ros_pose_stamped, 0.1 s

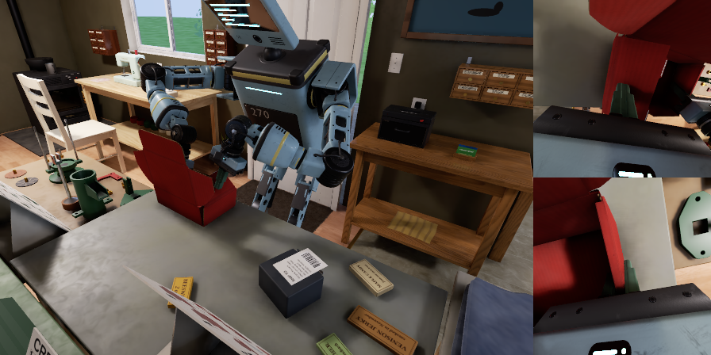R 508 -158 828, 35 -1 -94, 0 -100 1, 9. L 499 71 919, 21 -27 -94, 0 -96 27, 0. Base. Camera 1112 695 1424, -72 -50 -48, -58 81 2
right_pose: {position: {x: 0.5078, y: -0.1582, z: 0.8282}, orientation: {x: 0.984, y: -0.001, z: 0.177, w: 0.004}}
right_gripper: {position: 0.0089}
left_pose: {position: {x: 0.4992, y: 0.0709, z: 0.9191}, orientation: {x: 0.985, y: 0.015, z: 0.106, w: 0.137}}
left_gripper: {position: 0.0000}
base: {forward: 0.0000, left: 0.0000, turn_left: 0.000}

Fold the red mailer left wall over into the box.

right_pose: {position: {x: 0.5076, y: -0.1583, z: 0.8254}, orientation: {x: 0.985, y: 0.000, z: 0.173, w: 0.006}}
right_gripper: {position: 0.0000}
left_pose: {position: {x: 0.4999, y: 0.0693, z: 0.9168}, orientation: {x: 0.988, y: 0.013, z: 0.103, w: 0.117}}
left_gripper: {position: 0.0400}
